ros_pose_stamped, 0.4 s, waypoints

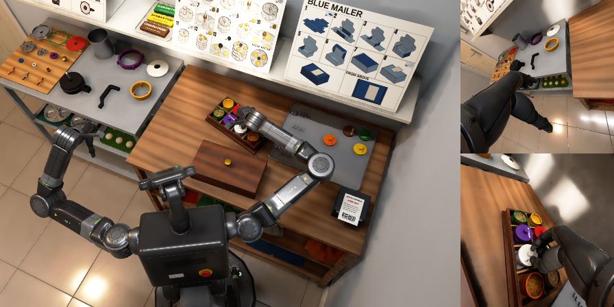R 580 -263 87, 7 4 -100, 99 13 7, 10, tips 15 33 124, 24 56 125, 6 59 126, -10 43 56, -22 41 51. L 480 328 228, 0 0 -100, -100 0 0, 96, tips 15 12 123, 21 -106 124, 4 -106 125, -13 -107 122, -28 -104 102. Base. Camera -338 -150 1471, 49 -3 -87, -11 -99 -3
right_pose: {position: {x: 0.5803, y: -0.2633, z: 0.0873}, orientation: {x: 0.657, y: 0.753, z: 0.036, w: 0.013}}
right_gripper: {position: 0.0104}
right_thumb: {thumb_x: 0.0150, thumb_y: 0.0325, thumb_z: 0.1240}
right_index: {index_x: 0.0244, index_y: 0.0564, index_z: 0.1255}
right_middle: {middle_x: 0.0060, middle_y: 0.0594, middle_z: 0.1257}
right_ring: {ring_x: -0.0099, ring_y: 0.0430, ring_z: 0.0556}
right_little: {little_x: -0.0218, little_y: 0.0415, little_z: 0.0507}
left_pose: {position: {x: 0.4799, y: 0.3279, z: 0.2281}, orientation: {x: 0.707, y: -0.707, z: -0.001, w: 0.001}}
left_gripper: {position: 0.0960}
left_thumb: {thumb_x: 0.0150, thumb_y: 0.0120, thumb_z: 0.1231}
left_index: {index_x: 0.0211, index_y: -0.1057, index_z: 0.1242}
left_middle: {middle_x: 0.0040, middle_y: -0.1062, middle_z: 0.1253}
left_ring: {ring_x: -0.0126, ring_y: -0.1069, ring_z: 0.1215}
left_little: {little_x: -0.0281, little_y: -0.1044, little_z: 0.1022}
base: {forward: 0.0000, left: 0.0000, turn_left: 0.000}

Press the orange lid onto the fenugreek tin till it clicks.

right_pose: {position: {x: 0.5511, y: -0.3950, z: 0.0974}, orientation: {x: 0.654, y: 0.756, z: 0.028, w: 0.008}}
right_gripper: {position: 0.0271}
right_thumb: {thumb_x: 0.0150, thumb_y: 0.0255, thumb_z: 0.1239}
right_index: {index_x: 0.0234, index_y: 0.0675, index_z: 0.1255}
right_middle: {middle_x: 0.0060, middle_y: 0.0676, middle_z: 0.1258}
right_ring: {ring_x: -0.0098, ring_y: 0.0405, ring_z: 0.0643}
right_little: {little_x: -0.0215, little_y: 0.0394, little_z: 0.0582}
left_pose: {position: {x: 0.4793, y: 0.3273, z: 0.2287}, orientation: {x: 0.707, y: -0.707, z: 0.000, w: 0.001}}
